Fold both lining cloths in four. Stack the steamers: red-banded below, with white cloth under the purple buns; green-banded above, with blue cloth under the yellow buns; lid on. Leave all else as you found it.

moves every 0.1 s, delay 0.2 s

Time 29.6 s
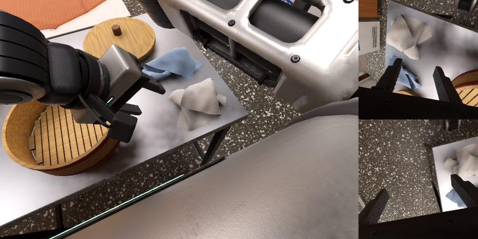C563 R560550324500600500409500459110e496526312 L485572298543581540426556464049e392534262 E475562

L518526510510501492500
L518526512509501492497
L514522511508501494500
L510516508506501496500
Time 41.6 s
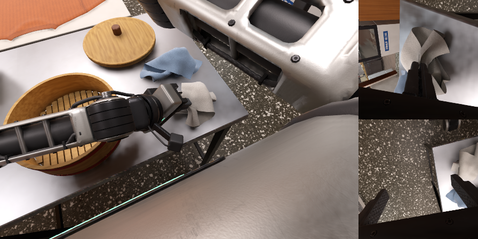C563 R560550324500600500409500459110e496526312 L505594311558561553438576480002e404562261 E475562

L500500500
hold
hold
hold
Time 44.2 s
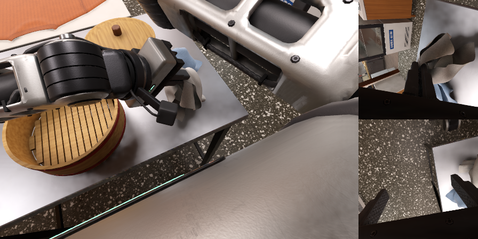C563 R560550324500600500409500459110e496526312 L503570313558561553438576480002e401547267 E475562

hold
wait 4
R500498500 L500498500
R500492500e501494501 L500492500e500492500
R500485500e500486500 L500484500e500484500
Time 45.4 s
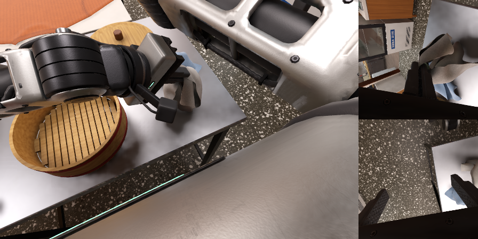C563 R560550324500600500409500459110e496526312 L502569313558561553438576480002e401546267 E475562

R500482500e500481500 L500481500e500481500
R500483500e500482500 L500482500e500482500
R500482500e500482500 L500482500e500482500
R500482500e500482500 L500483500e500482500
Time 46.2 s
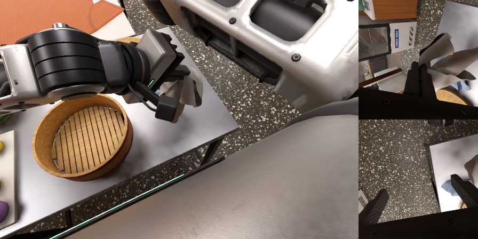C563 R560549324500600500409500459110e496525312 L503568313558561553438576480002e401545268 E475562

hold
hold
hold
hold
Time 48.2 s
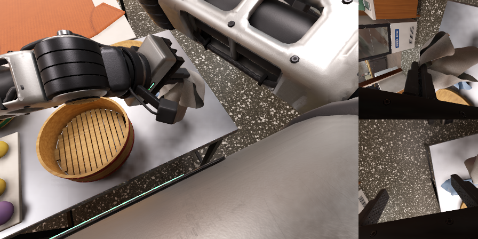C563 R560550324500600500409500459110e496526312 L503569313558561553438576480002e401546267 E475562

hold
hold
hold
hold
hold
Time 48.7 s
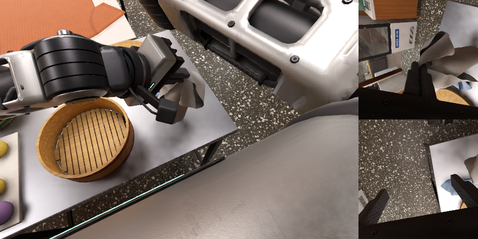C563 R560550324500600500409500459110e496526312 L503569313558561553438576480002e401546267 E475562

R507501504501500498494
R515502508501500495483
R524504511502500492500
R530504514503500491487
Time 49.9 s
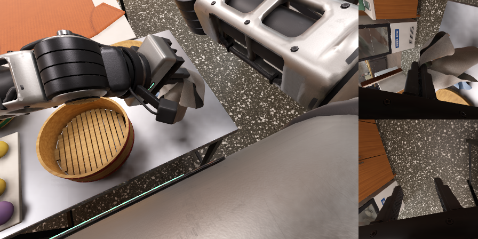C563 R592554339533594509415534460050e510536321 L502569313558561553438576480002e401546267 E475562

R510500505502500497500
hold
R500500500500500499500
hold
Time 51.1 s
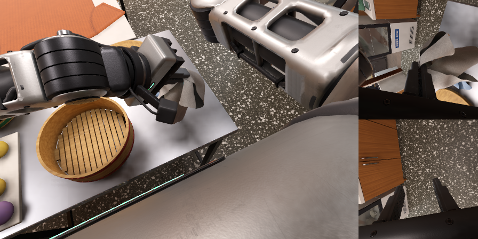C563 R605557344548588501425541448050e517542324 L503569313558561553438576480002e401546267 E475562

R517504506485493491500
R516504506486492491500
R516503505486492492500
R516503505486493492500
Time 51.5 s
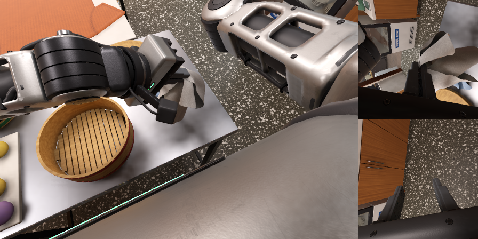C563 R613558347559580488437536432050e522547325 L503569313558561553438576480002e401546267 E475562

R515503505485493491500
R513503506485492491500
R513503505486492491500
R512502505486493492500
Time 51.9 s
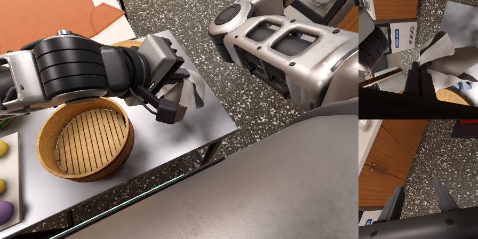C563 R619560349570568478449526418050e527553324 L503569313558561553438576480002e401546267 E475562

R512502505485493492500
R511502505485492491500
R510502505486492491500
R509502505486493492500
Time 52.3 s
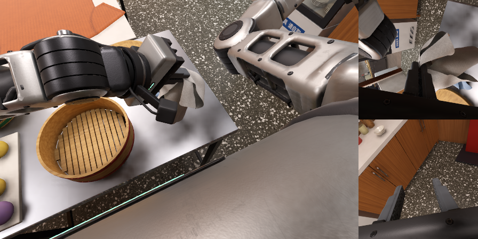C563 R625561351580553473461512409050e530560322 L503569313558561553438576480002e401546267 E475562

R509502505486493492500
R508501505485492491500
R507501504485493491500
R506501504486493492500
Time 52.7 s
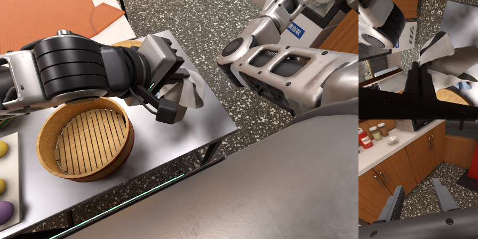C563 R629562353589537473472496404050e533566319 L503569313558561553438576480002e401546267 E475562

R506501505486492492500
R505501504485492492500
R505501504485493491500
R504501504486493491500
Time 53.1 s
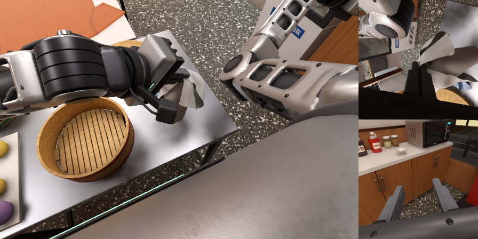C563 R631562355595519477482477404050e536573315 L503569313558561553438576480002e401546267 E475562

R504501504486493492500
R503500504485492492500
R502500503485492491500
R501500503486493491500
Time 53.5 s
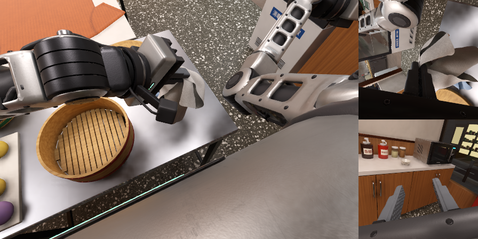C563 R633562357599503485488458410050e538579309 L503569313558561553438576480002e401546267 E475562

R501501503486493492500
R501500503486493492500
R500499502488493490500
R499499502493493487500
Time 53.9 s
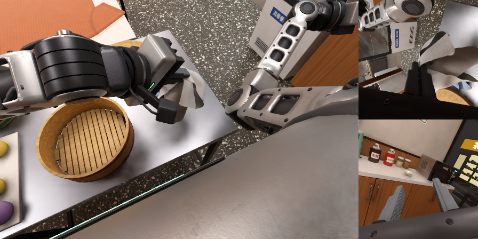C563 R634563358599488497491441420050e540585302 L503569313558561553438576480002e401546267 E475562

R499499502499493484500
R498498501501493483500
R496498501501493484500
R497498501501496490500
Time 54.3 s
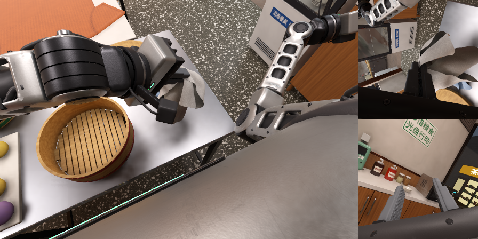C563 R633562359594468509486437424050e545591293 L503569313558561553438576480002e401546267 E475562

hold
hold
R500500499500500500500
hold
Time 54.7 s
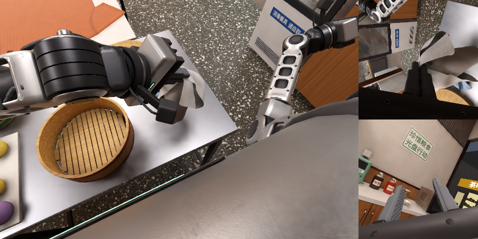C563 R632561359589457513482439423050e552594287 L503569313558561553438576480002e401546267 E475562

R499500500500499499500
R497499501501497493500
R494499500502495486500
R492499500502493483500
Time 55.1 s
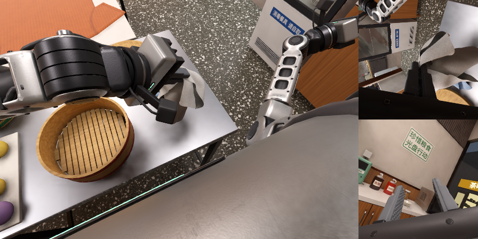C563 R632561359588455514482440422050e552594287 L503569313558561553438576480002e401546267 E475562

R491498500501493483500
R490498500501493483500
R489499499502493483500
R487499499502493483500
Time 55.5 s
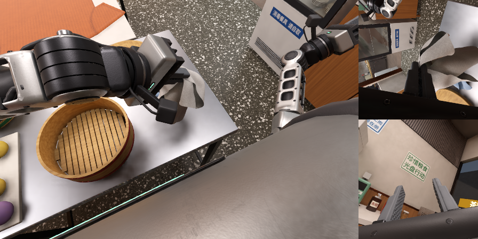C563 R628561359573435521475447419050e562595281 L503569313558561553438576480002e401546267 E475562

R486499499502493483500
R485499498501493483500
R485499498501494483500
R484500498502494483500
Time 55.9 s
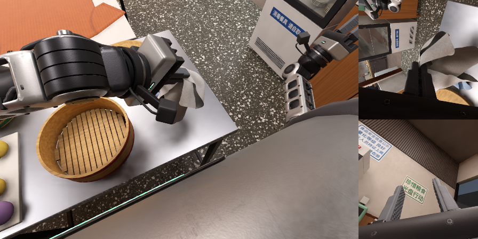C563 R623560359552418526472456415050e572593277 L503569313558561553438576480002e401546267 E475562

R482500498502493482500
R481500497502493482500
R481500496502493483500
R480501496502493483500
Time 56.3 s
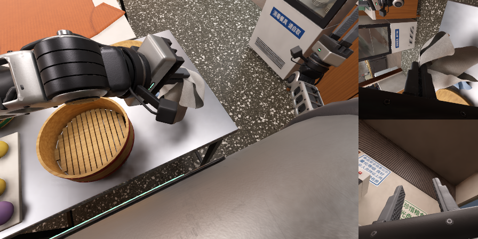C563 R615560358526407528470465411050e579591277 L503569313558561553438576480002e401546267 E475562

R479501496501493483500
R479501496501493483500
R478501495502493483500
R477501495502494483500
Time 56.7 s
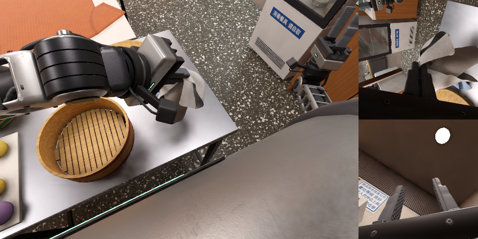C563 R606561356498404527472474407050e584587278 L503569313558561553438576480002e401546267 E475562

R476502495502494483500
R475502494502493483500
R475502494502493483500
R474503494502493482500
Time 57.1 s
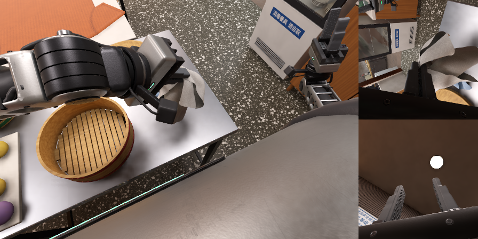C563 R596561354472407523476484404050e589584279 L503569313558561553438576480002e401546267 E475562

R473503493501493482500
R473503493501493483500
R473503492502493483500
R472503492502493483500
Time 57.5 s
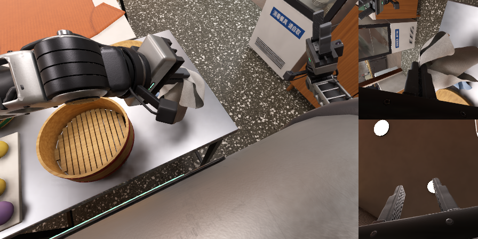C563 R584563351446418517483491402050e594581278 L503569313558561553438576480002e401546267 E475562

R472504492502493483500
R471504492502493483500
R471504491502494482500
R471505490501493482500
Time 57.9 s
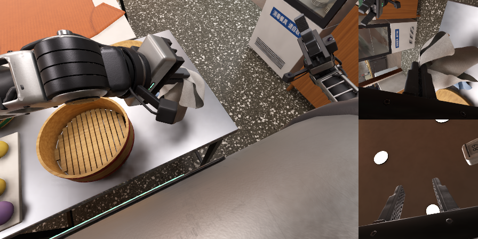C563 R572564348426433508492497400050e599577277 L503569313558561553438576480002e401546267 E475562

R471505490501493483500 L500500500
R470504491502493483500
R470504490502493483500
R472504490501494484500
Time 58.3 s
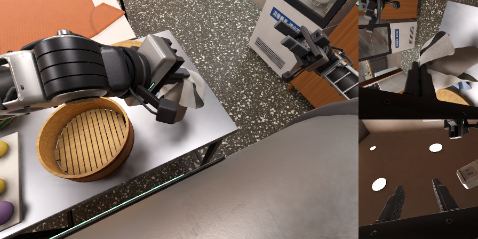C563 R559566344411455499502500400050e604571276 L503569313558561553438576480002e401546267 E475562

R474504491501495485500
R479503493501495488500
R485502495501496491500
R492501497
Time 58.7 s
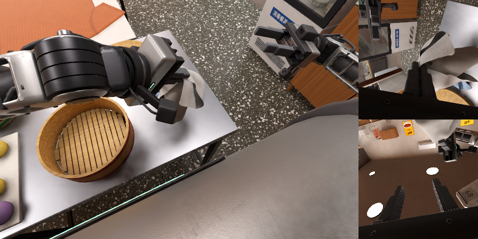C563 R547568340403477489511500401050e609565276 L503569313558561553438576480002e401546267 E475562

hold
hold
hold
L499499501499503502500
L498497502499507503500
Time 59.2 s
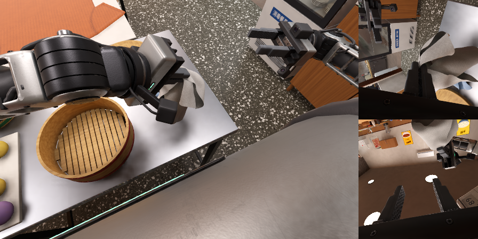C563 R544568339402482487513500401050e610563277 L503569313558561553438576480002e401546267 E475562

L497495503498510504500
L496494503497513505500
L496493504497515506500
L496492504497516506500
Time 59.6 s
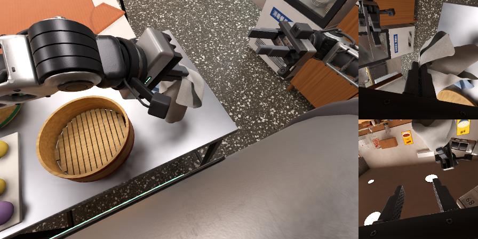C563 R544568339403482487513500401050e610563277 L502568314560565547433573484002e400542268 E475562

L496492503496517506500
L495492503496517507500
R500500500500500499500 L495492503497517507500
L496492502497517507500
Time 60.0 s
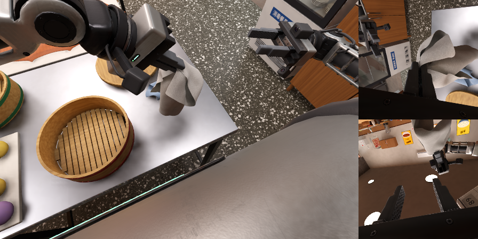C563 R544568339403482487513500401050e610563277 L500565315563572529425566498002e400533270 E475562

L496492503498517507500
L496493503500517507500
L496493503501517507500
L496492504501517508500
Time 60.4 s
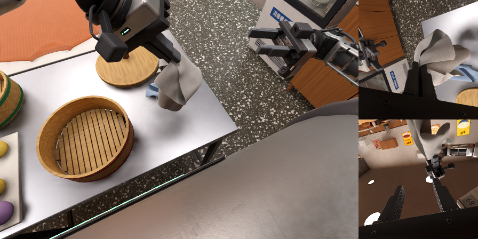C563 R544568339402483487513500401050e611562277 L498562317560580510420558515002e404529274 E475562

Re500501500 L496492504500516508500e516486510
L496492503501516507500e516486509
L495493503501517507500e516487508
L495493503501517507500e517489508
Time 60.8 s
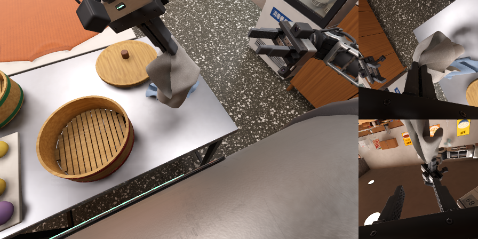C563 R544568339402483487513500401050e611562277 L496558318552586496421549536002e411525278 E475562

L495493504501516508500
L496493504502516507500
L496493504504517507500
L495493503505517506500
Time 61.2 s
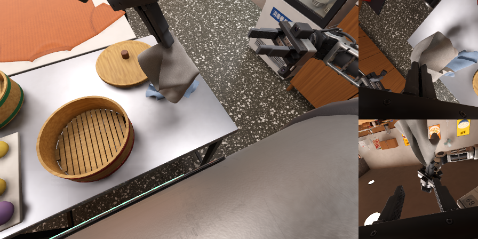C563 R544568339402483487513500401050e610562277 L494555320540591486427541556002e418520281 E475562

R500500500 L495492503504516506500
L496492503504516506500
L496493504505516506500
L496493504505517506500
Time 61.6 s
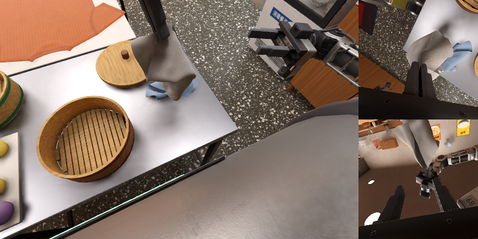C563 R544568339402483487513500401050e610562277 L492552321527595483441531574002e425516283 E475562

L495493503505517506500
L496493503504515506500
L497495502502509503500
L499498501501503501500
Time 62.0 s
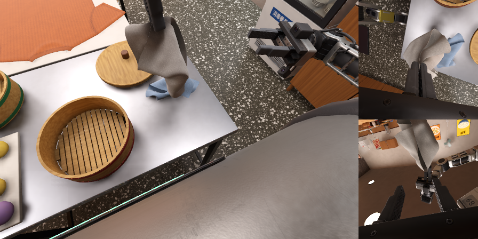C563 R544569339402483487513500401050e610562277 L490549323515598485459520589002e430512284 E475562

hold
hold
hold
hold
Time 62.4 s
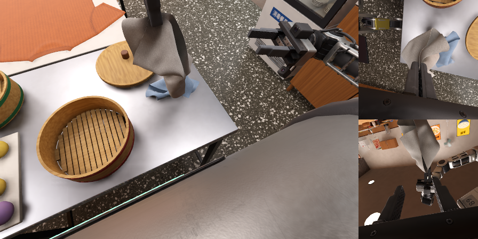C563 R544568339402483487513500401050e610562277 L489548323510598486466517593002e432510284 E475562

hold
hold
hold
L498497502502508501500
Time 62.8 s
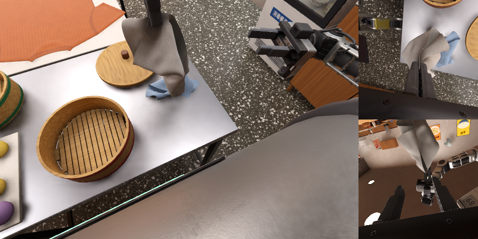C563 R544568339402483487513500401050e610562277 L489548323511598486466517592002e432510284 E475562

L496493503504515502500
L495491503506517502500e501489498
L495492504506517502500e500484496
L495492504505518502500e500483495
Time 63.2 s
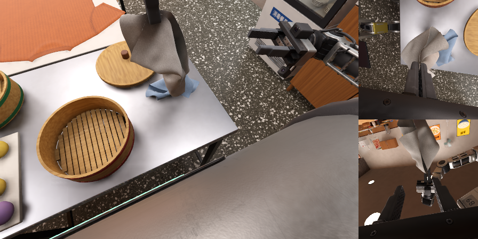C563 R544569339402483487513500401050e610562277 L489546324508599487476514596002e432509284 E475562

L495492503505518502500
L495492503506517502500
L495492504505517502500
L496493504503517501500
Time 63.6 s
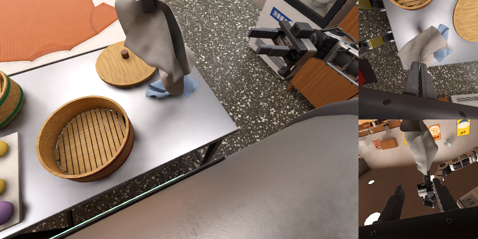C563 R544568339402483487513500401050e610562277 L486542325502600494502505600002e432503282 E475562

L497494503502518501500
L496494503501518500500
L496493503500518500500
L496494503500518500500
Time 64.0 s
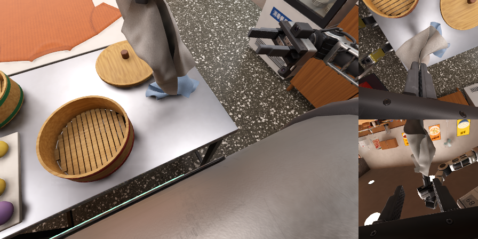C563 R544568339402483487513500401050e610562277 L485539327500600500528500596002e431502282 E475562

L497495503500518500500e500492497
L497496502500518500500e500488496
L498496501500518500500e500493497
L499498501500518500500e500499499
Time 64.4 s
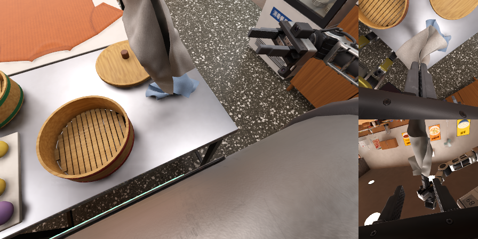C563 R544568339402483487513500401050e610562277 L483537328500600500553500585002e432501281 E475562

L500499500500518500500
L501500500500518500500
L500500500500518500500
L500500500500518500500
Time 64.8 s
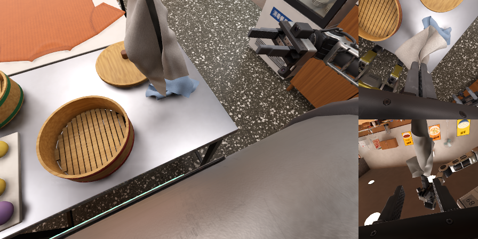C563 R544568339402483487513500401050e610562277 L482536329500600500574500567002e432499281 E475562

L500500500500518500500
L500500500500517500500
L500500500500515500500
L500500500500512500500
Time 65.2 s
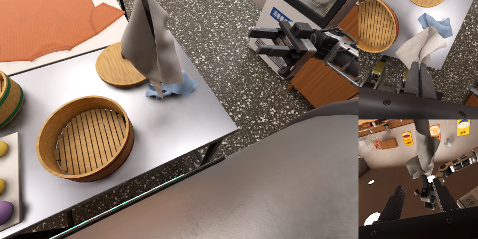C563 R544568339402483487513500401050e610562277 L482536329500600500589500545002e432500281 E475562

L500500500500509500500
L500500500500505500500
L500500500500502500500
hold
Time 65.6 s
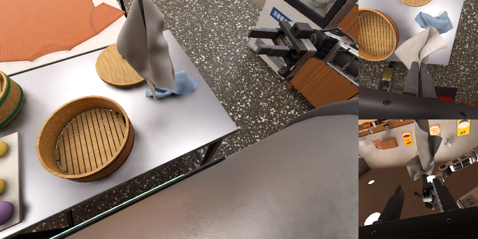C563 R544568339402483487513500401050e610562277 L482536329500600500596500527002e432501282 E475562

hold
hold
hold
hold
